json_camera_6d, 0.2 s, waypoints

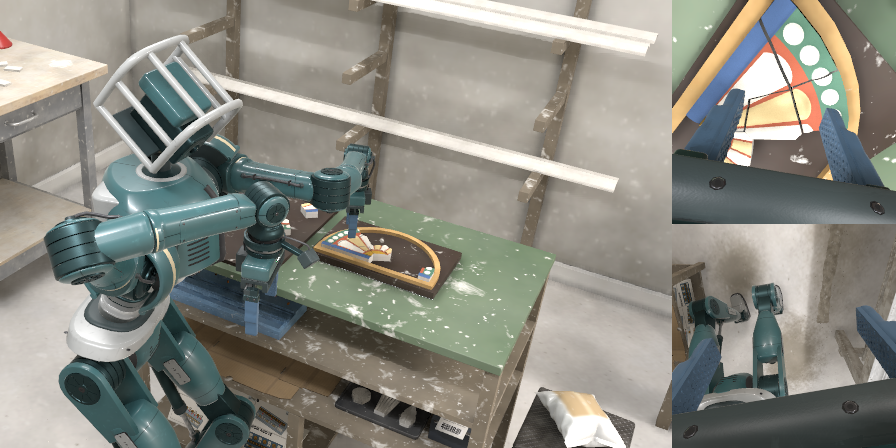R -131 147 1385, -8 86 50, -20 48 -86, 110. L 40 7 2117, -8 86 50, -5 -50 86, 62. Base. Camera 1965, 8 -86 -50
{"right": {"position": [-0.131, 0.147, 1.385], "rotation": [0.976, 0.171, -0.134, -0.200, 0.476, -0.856], "gripper": 0.110}, "left": {"position": [0.040, 0.007, 2.117], "rotation": [-0.996, -0.041, -0.082, -0.050, -0.503, 0.863], "gripper": 0.062}, "base": [0.000, 0.000, 0.000]}

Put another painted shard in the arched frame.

{"right": {"position": [-0.131, 0.147, 1.385], "rotation": [0.976, 0.171, -0.134, -0.200, 0.476, -0.856], "gripper": 0.110}, "left": {"position": [-0.015, -0.008, 2.136], "rotation": [-0.995, -0.053, -0.079, -0.042, -0.502, 0.864], "gripper": 0.062}, "base": [0.000, 0.000, 0.000]}
